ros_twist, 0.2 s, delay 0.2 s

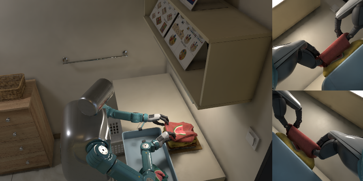R 564 -3 117, 75 26 -61, 58 20 79, 4, tips 17 40 122, 21 60 125, 4 58 125. L 563 133 119, 75 -23 -62, -59 18 -79, 4, tips 17 -40 123, 22 -60 125, 4 -59 124. Base. Camera 136 -1081 1378, 14 79 -60, 98 -20 -3

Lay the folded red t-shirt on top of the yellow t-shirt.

right_twist: {linear: {x: -0.004, y: 0.002, z: -0.003}, angular: {x: 0.00, y: 0.00, z: 0.00}}
right_gripper: {position: 0.000}
right_thumb: {thumb_x: 0.000, thumb_y: 0.000, thumb_z: 0.000}
right_index: {index_x: 0.000, index_y: 0.000, index_z: 0.000}
right_middle: {middle_x: 0.000, middle_y: 0.000, middle_z: 0.000}
left_twist: {linear: {x: -0.004, y: 0.002, z: -0.001}, angular: {x: 0.00, y: 0.00, z: 0.00}}
left_gripper: {position: 0.000}
left_thumb: {thumb_x: 0.000, thumb_y: 0.000, thumb_z: 0.000}
left_index: {index_x: 0.000, index_y: 0.000, index_z: 0.000}
left_middle: {middle_x: 0.000, middle_y: 0.000, middle_z: 0.000}
cmd_vel: {linear: {x: 0.000, y: 0.000}, angular: {z: 0.00}}
